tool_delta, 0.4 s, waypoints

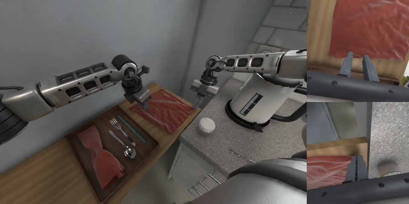R 212 416 387, -25 91 -33, 79 0 -61, 2. L -47 367 349, 19 96 19, 71 0 -70, 24. Base. Head -22 45. Camera 441, 0 71 71, 100 0 0

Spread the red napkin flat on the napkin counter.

R502500501501489502499 L534564509500500500500 B500500500 E504500
